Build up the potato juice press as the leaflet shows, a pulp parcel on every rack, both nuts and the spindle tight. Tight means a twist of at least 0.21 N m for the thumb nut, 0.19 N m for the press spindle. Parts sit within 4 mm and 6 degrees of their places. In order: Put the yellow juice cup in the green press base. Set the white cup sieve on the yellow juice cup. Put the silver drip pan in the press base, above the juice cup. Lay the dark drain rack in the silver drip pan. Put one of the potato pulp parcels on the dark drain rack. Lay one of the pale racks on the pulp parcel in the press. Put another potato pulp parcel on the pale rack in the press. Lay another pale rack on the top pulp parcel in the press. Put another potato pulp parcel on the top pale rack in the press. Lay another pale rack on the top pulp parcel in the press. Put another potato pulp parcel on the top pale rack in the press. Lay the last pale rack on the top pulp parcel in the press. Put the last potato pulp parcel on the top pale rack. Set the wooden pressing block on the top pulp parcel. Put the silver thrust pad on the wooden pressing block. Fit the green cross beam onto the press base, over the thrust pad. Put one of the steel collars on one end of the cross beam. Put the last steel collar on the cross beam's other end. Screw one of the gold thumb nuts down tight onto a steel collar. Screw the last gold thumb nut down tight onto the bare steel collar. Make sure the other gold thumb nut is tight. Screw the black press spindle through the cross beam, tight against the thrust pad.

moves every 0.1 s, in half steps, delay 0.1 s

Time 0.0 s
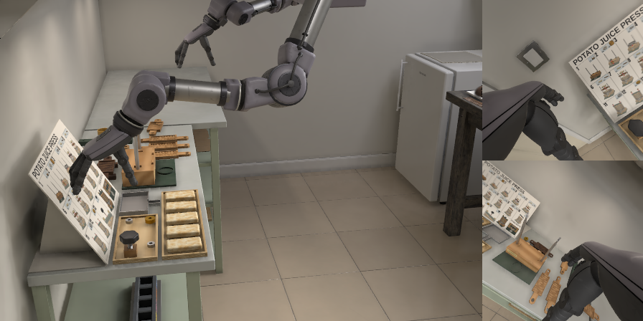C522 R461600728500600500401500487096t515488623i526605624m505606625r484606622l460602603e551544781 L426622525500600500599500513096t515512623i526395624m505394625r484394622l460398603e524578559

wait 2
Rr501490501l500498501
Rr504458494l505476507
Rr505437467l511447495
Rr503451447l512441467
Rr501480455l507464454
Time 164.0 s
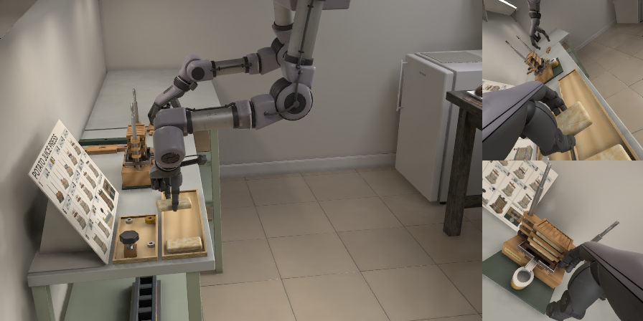C522 R436651709500600499401500485067t515506624i524588626m505588626r489540566l473538559e539588715 L453659580500600500529500404042t514482624i523425625m505425625r489460559l473462554e530591579

R515542524 L454428475500460500500
R507522512 L454426475500460500500
L453426478500462500500r500499499l500499499
L453426478500462500500
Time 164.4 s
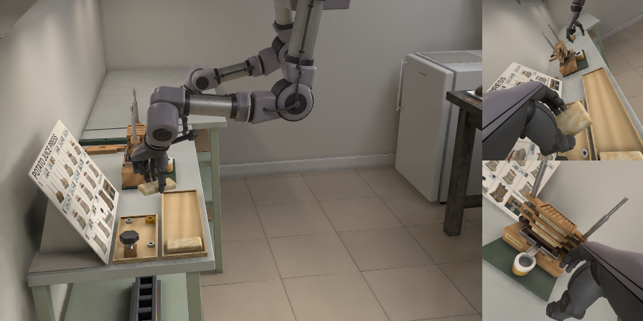C522 R438658714500600499401500485067t515506624i524588626m505588626r489540566l473538559e540587717 L443644576500600500555500417042t514482624i523425625m505425625r488459557l473461552e531591577

R500500500 L452426476500460500500
L455426476501460502500r500499499l500499499
L455426476500460500500
L456430478500462500500
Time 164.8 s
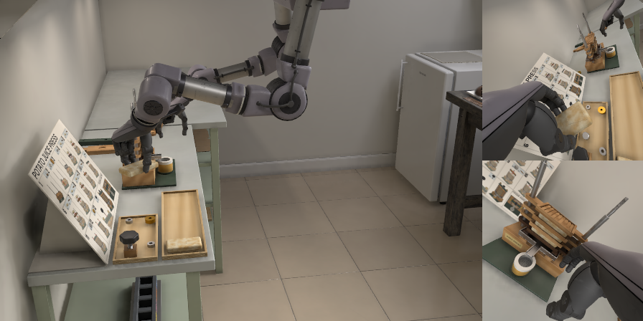C522 R438658714500600499401500485067t515506624i524588626m505588626r489540566l473538559e540587717 L434628571500600501576500435042t514482624i523425625m505425625r488458556l472460551e527590576

L453426478498462501500
L455428476498462501500
L458432477500462500500
L464444482500468500500
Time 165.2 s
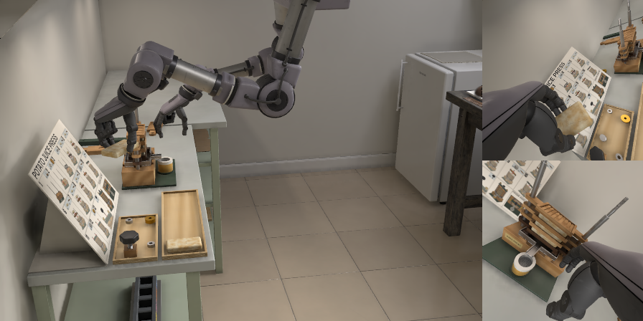C522 R438658714500600499401500485067t515506624i524588626m505588626r489540566l473538559e540587717 L424613566500600500591500459042t514482624i523425625m505425625r488457555l472460551e520589577

L474460489500480500500
L489480496500490500500
hold
hold
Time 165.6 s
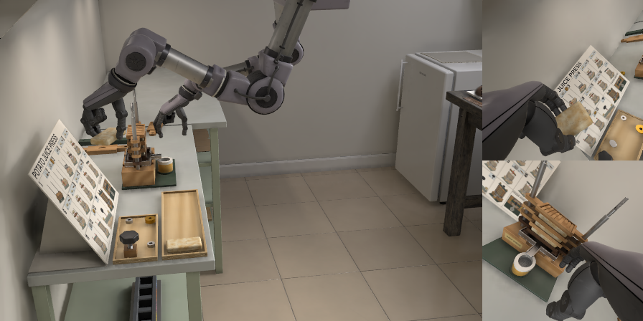C522 R438658714500600499401500485067t515506624i524588626m505588626r489540566l473538559e540587717 L420606563500600501596500472042t514482624i523425625m505425625r488457555l472460551e513587578

hold
B500499499
B499495494
B496486484
B492475472
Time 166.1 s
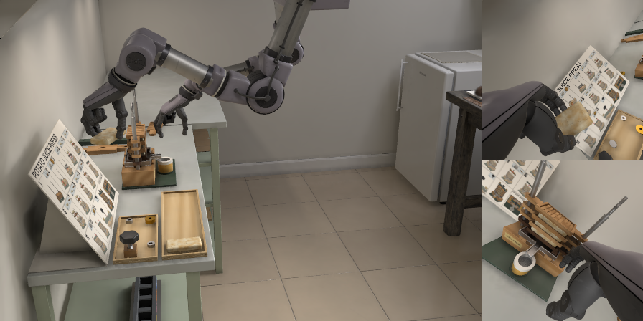C522 R439658715500600499401500486067t515506624i524588626m505588626r489540566l473538559e540587718 L420606565500600500596500471042t514482624i523425625m505425625r488457555l472460551e513587579

B488464460
B486456451
B483448441
B480443435
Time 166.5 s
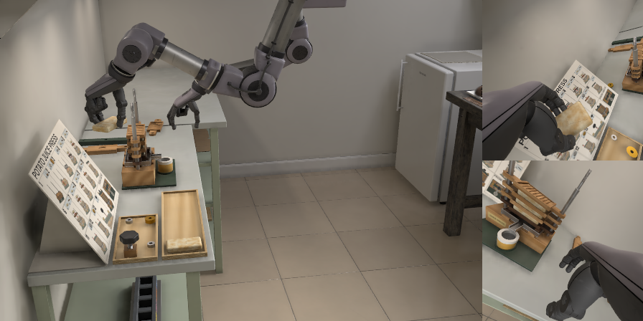C522 R450658739500600499400500496067t515506624i524588626m505588626r489540566l473538559e551587732 L415606592500600500592500461042t514482624i523425625m505425625r488457555l472460551e510587597

B478439430
B477435426
L500500500 B477434424
B477435425
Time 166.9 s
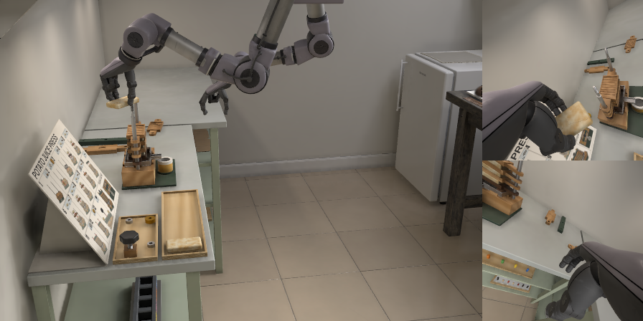C522 R478658783500600499401500516067t515506624i524588626m505588626r489540566l473538559e576587755 L414606646500600500583500444042t514482624i523425625m505425625r488457555l472460551e508587631

B477438428
B479442433
B481445437
L500500500500500500500 B484453446
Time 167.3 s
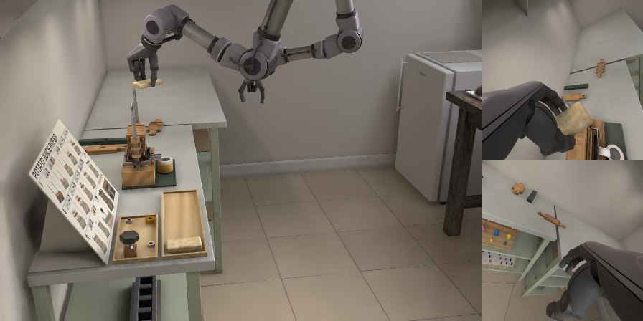C522 R517658821499600499407500537067t515506624i524588626m505588626r489540566l473538559e606587773 L425606700500600500569500427042t514482624i523425625m505425625r488457555l472460551e514587667

L498498497 B487461455
B491471467
B494480478
B497490489
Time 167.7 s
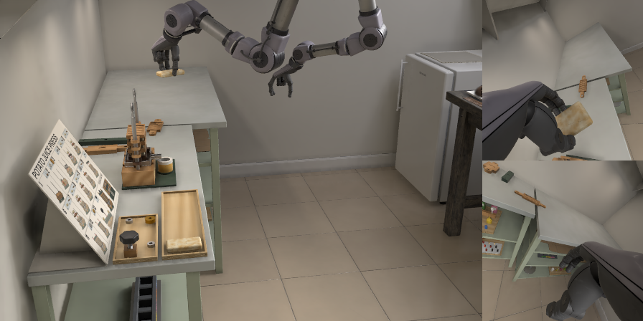C522 R546658841499600499413500549067t515506624i524588626m505588626r489540566l473538559e627587781 L439607734500600500558500419042t514482624i523425625m505425625r488457555l472460551e521587688

hold
hold
hold
Lt503478495
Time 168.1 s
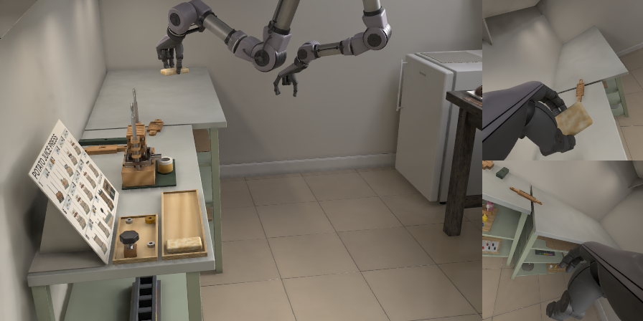C522 R549658843499600499414500551067t515506624i524588626m505588626r489540566l473538559e630587782 L440606738500600500557500418042t514482624i523425625m505425625r488457555l472460551e523587691

hold
hold
L496500475500490500500
L491500452500478500500
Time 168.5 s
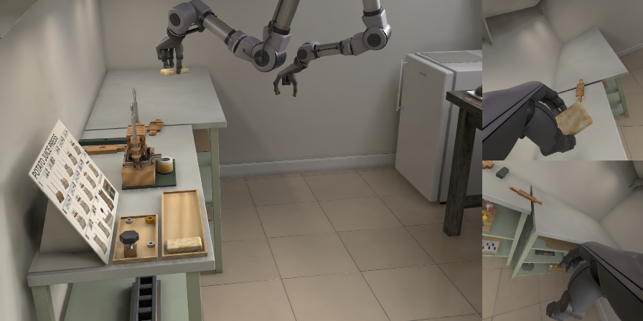C522 R550658843500600500414500551067t515506624i524588626m505588626r489540566l473538559e630587782 L440606738500600500557500418042t515482624i523425625m505425625r488457555l472460551e522587691

L487504432500468500500
L483508430500464500500
L477516430500464500500
L474522432500464500500
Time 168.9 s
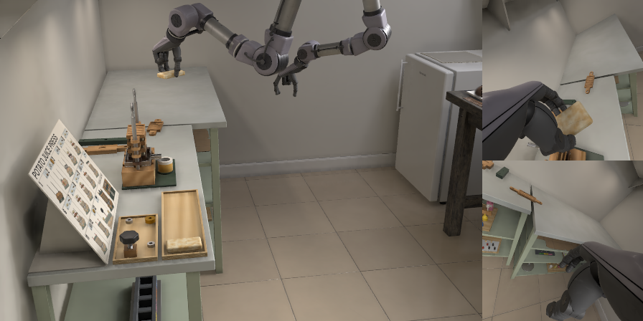C522 R550658843500600499414500551067t515506624i524588626m505588626r489540566l473538559e630587782 L438607726500600500572500431042t515482624i523425625m505425625r488457555l472460551e524588681

L469530436500462500500
L466536441500462500500
L461542444498462501500
L459546446498462501500
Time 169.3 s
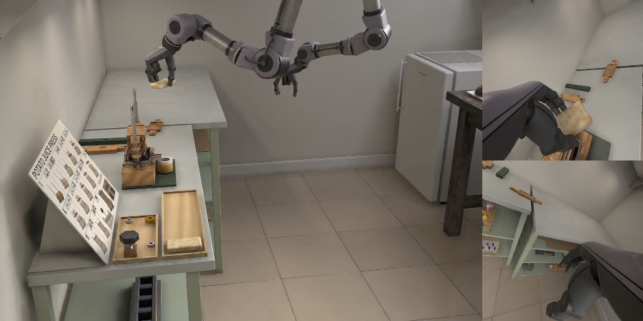C522 R550658843499600499414500551067t515506624i524588626m505588626r489540566l473538559e630587782 L432613713500600501588500453042t515482624i523425625m505425625r488457555l472460551e524589670

L460550450500462500500
L458550451500462500500
L457550452498462501500
L457550452498464501500
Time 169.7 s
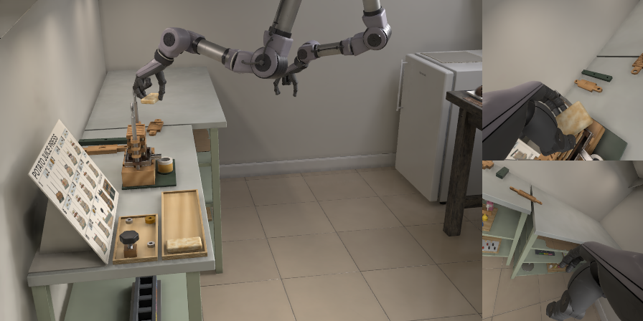C522 R550658843500600500414500551067t515506624i524588626m505588626r489540566l473538559e630587782 L423623702501600501598500478042t515482624i523425625m505425625r488457555l472460551e521588667

L457550452498464501500
L458548454498464501500
L468538467498472501500
L478528477500480500500
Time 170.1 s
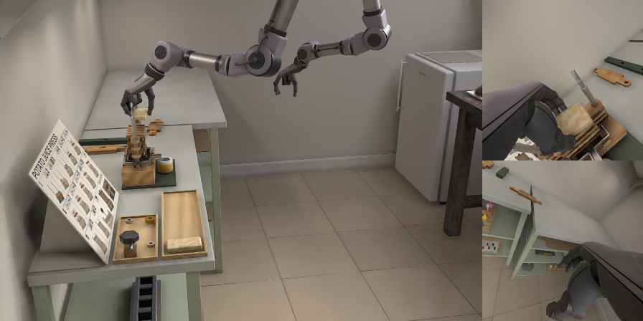C522 R550658843499600500414500551067t515506624i524588626m505588626r489540566l473538559e630587782 L414633691500600500600500504042t515482624i523425625m505425625r488457555l472460551e516586667

L489514488500490500500
hold
L500500500
hold
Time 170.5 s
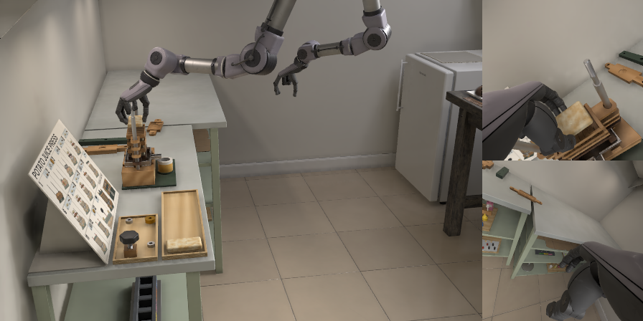C522 R550658843500600500414500551067t515506624i524588626m505588626r489540566l473538559e630587782 L411637688500600500599500514042t515482624i523425625m505425625r488457555l472460551e514585668

hold
hold
L500500500
L499500498
hold
Lt501478495
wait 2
L499516498498500501500
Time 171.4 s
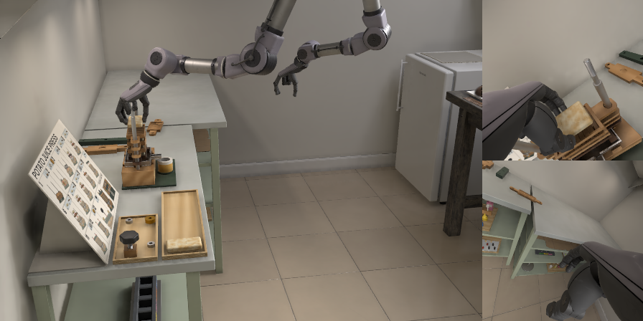C522 R550658843500600500414500551067t515506624i524588626m505588626r489540566l473538559e630587782 L411637688500600500599500513042t514482624i523425625m505425625r488457555l472460551e514585668

L497530500
L498530501
L498520501
L500510500
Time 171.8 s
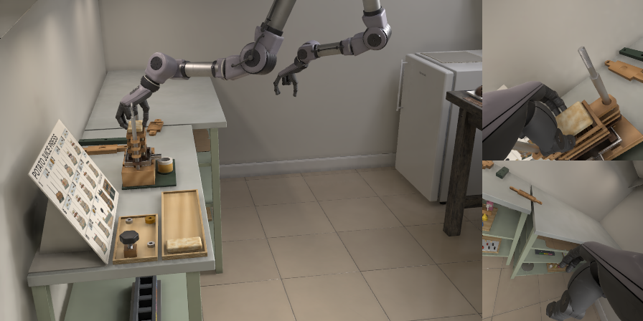C522 R550658843500600500414500551067t515506624i524588626m505588626r489540566l473538559e630587782 L411642688500600499599500513042t514482624i523425625m505425625r488457555l472460551e513585670

hold
hold
R496514515 Lt501489498i500505499m500506498
R493530530 Lt500501500i500501500m500501500
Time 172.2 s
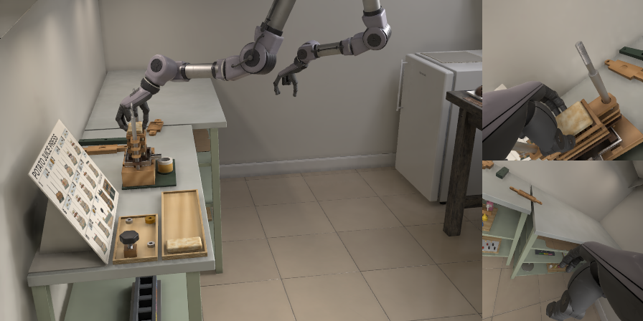C522 R550658843500600500414500551067t515506624i524588626m505588626r489540566l473538559e630587782 L411643688500600499599500513042t514482624i523425625m505425625r488457555l472460551e513585670

R490542543 Li500499500m500499500
R490544543
R491536534502500499500 Lt500499500i500498500m500498500
R494524525 Lt501500500
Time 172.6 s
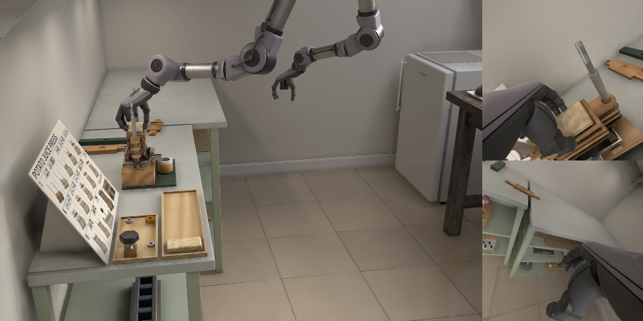C522 R548666851500600499414500551067t515506624i524588626m505588626r489540566l473538559e623588788 L411643688500600499599500513046t514485624i523424625m505424625r488457555l472460551e514585670

R497512512 Lt500504500i500495500m500494501r500500501
L500496500t500502500i500498500m500495501r500501503l500501502
L503466500t500504500i500496500m500495500r500501505l500501504
L507430500t501503500i500496500m500497500r500502506l500501504
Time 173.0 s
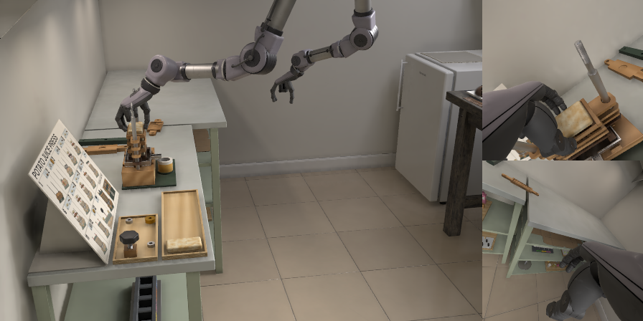C522 R547669854500600500414500551067t515506624i524588626m505588626r489540566l473538559e620588790 L411643688500600499599500513053t514487624i523420625m505419626r488458557l472460551e514585670

L520408503499500498500r500501505l500501505
L532400506m500499500r500501505l500501504
L538394507l500501503
L538398504l500501502
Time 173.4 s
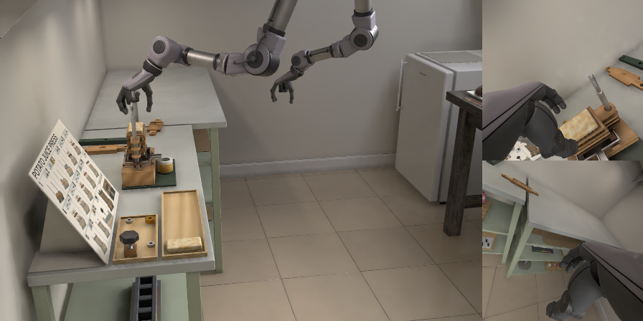C522 R547669854500600500414500551067t515506624i524588626m505588626r489540566l473538559e620588790 L415626689500600499599500514059t515490624i524416625m505416626r489460564l473462557e516586666

L531416504r500500501
R498500501 L524438505
L514468502
hold
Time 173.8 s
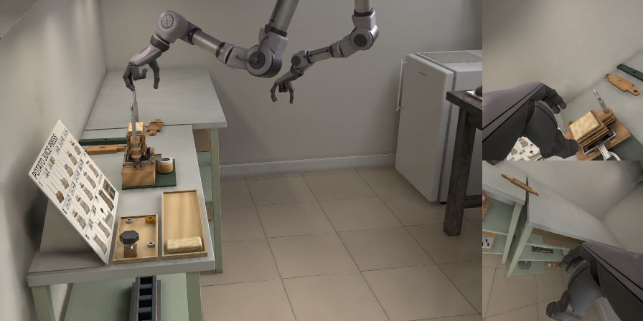C522 R547669854500600500414500551067t515506624i524588626m505588626r489540566l473538559e620588790 L421608690500600499599500514059t515490624i524416625m505416626r489460566l473463559e517586663

hold
hold
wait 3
R499502498
hold
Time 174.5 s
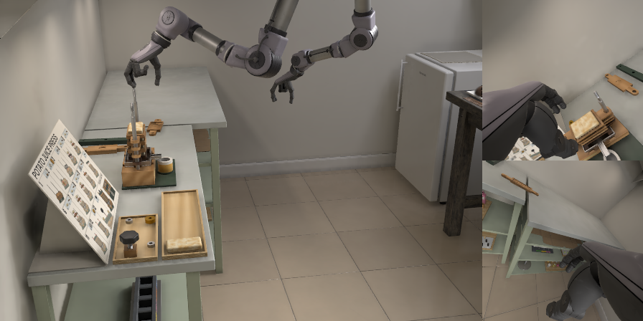C522 R547669854500600500414500551067t515506624i524588626m505588626r489540566l473538559e620588790 L422607690500600499599500514059t515490624i524416625m505416626r489460566l473463559e517586663

hold
hold
B501501501
B506502506
B515504516
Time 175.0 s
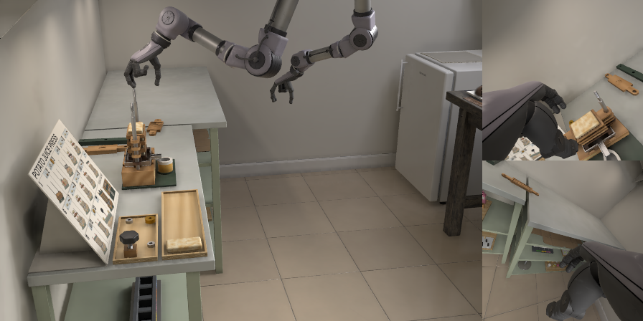C522 R546670854500600500414500551067t515506624i524588626m505588626r489540566l473538559e619588790 L422607689500600499599500514059t515490624i524416625m505416626r489460566l473463559e517586663

B527507528
B538511539
B548514549
B556517558
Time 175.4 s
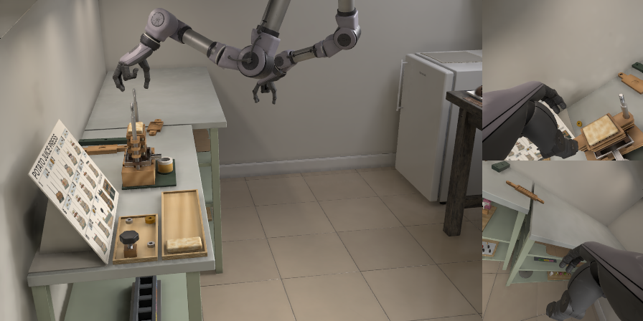C522 R522670853500600500410500543067t515506624i524588626m505588626r489540566l473538559e604588795 L413607678500600499597500523059t515490624i524416625m505416626r489460566l473463559e511586661

B561518563
B563520566
B565520568
B563520566
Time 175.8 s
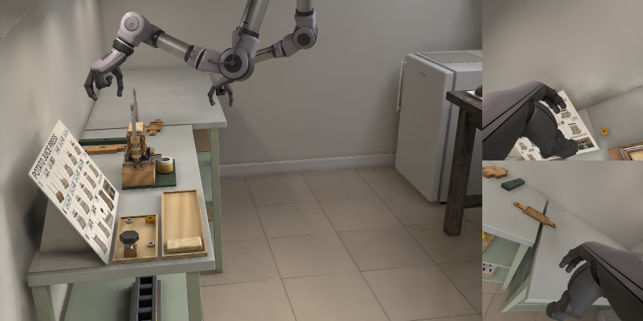C522 R471670844500600500403500525067t515506624i524588626m505588626r489540566l473538559e564589802 L396607652500600500592500540059t515490624i524416625m505416626r489460566l473463559e497586654

B560518562
B556517558
B548515551
B539512542
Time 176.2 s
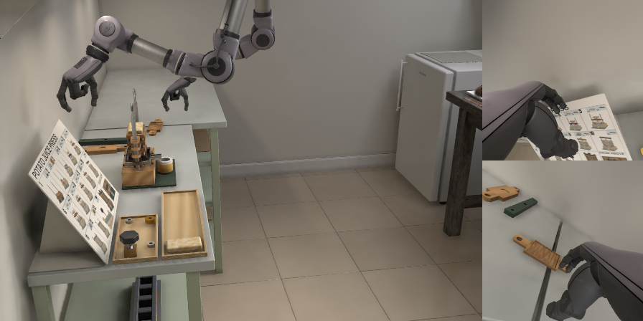C522 R424670827500600500400500508067t515506624i524588626m505588626r489540566l473538559e523589802 L385606625500600500583500556059t515490624i524416625m505416626r489460566l473463559e484586644

B530508531
B519505519
hold
hold
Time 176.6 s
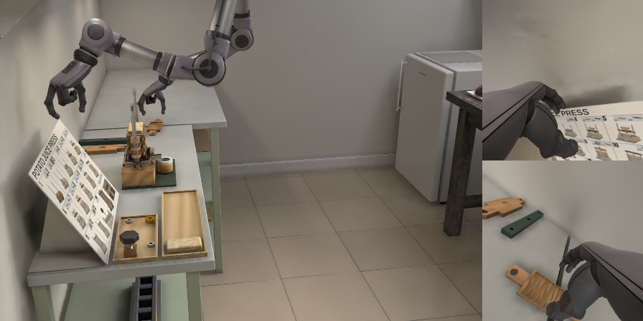C522 R405670817500600500400500499067t515506624i524588626m505588626r489540566l473538559e501589799 L382606612501600500578500562059t515490624i524416625m505416626r489460566l473463559e478586638

hold
hold
R497498500
hold
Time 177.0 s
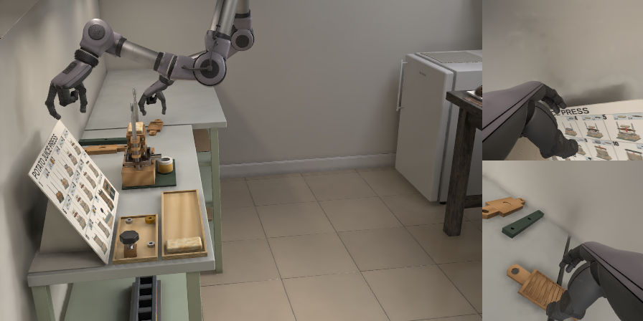C522 R406670817500600500400500500067t515506624i524588626m505588626r489540566l473538559e501588799 L383607612501600499578500562059t515490624i524416625m505416626r489460566l473463559e478586638

hold
hold
R500526503
R499552506500498500500
R500558503
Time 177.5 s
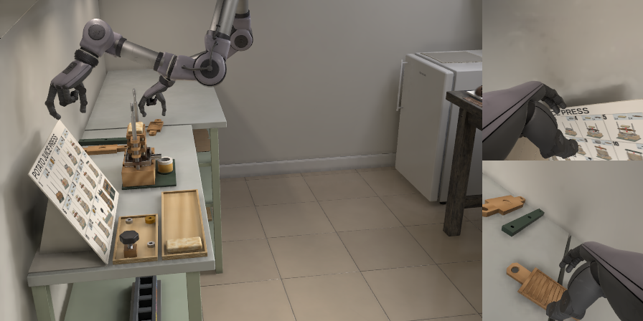C522 R406673817500600500400500499067t515506624i524588626m505588626r489540566l473538559e500589799 L383607612501600499578500562059t515490624i524416625m505416626r489460566l473463559e478586638

R498552501
R500542500
R500530500t500501500i500499500m500498500
R500516500t500505500i500495500m500495500
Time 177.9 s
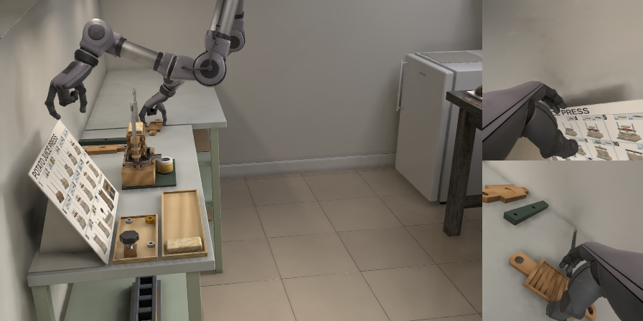C522 R406683818500600500400500499067t515506624i524588626m505588626r489540566l473538559e493589796 L383607612501600499578500562059t515490624i524416625m505416626r489460566l473463559e478586638

R500508500t500508500i499492500m500492500
R500504500t500510500i499490500m500490500
Rt500504500i500495500m500495500
Rt501505500i500498500m500498499
